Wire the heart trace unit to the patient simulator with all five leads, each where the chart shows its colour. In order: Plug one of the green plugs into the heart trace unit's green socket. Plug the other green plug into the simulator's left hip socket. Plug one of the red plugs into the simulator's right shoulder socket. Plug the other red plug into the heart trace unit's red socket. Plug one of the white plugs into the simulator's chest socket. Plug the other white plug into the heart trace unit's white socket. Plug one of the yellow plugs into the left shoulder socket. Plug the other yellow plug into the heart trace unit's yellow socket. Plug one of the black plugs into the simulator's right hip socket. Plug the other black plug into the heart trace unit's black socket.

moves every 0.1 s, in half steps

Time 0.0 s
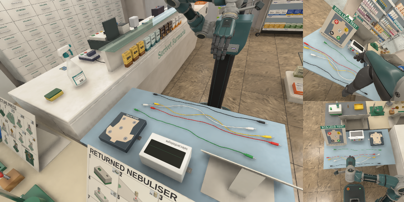C541 R578581420500600500449500414096t515488623i521606624m504606625r487607622l472604602e531527500

R503500501
Rm500498500
Ri498500500m500481499r500489501l500498501
Ri496500500m500456485r500458494l502476507
Ri495500500m502445462r502437467l506446496
Rm502460457r503450448l507440468
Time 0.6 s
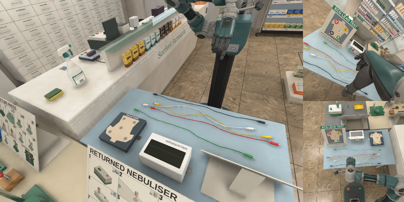C541 R578581420500600500449500414076t515488623i517605624m505552598r489549602l476561605e531527500

Ri498500500m502483470l505463455
Rl501490465
Rm500499494l500500486
Rm500500495r500501495l500501494
hold
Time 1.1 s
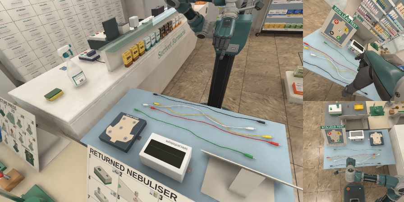C541 R578581420500600500449500414072t515488623i515605624m506543575r490540568l478539561e531527500

Re498494497
Re497488495
R504502502e496482493
Re495478492
Re495474489
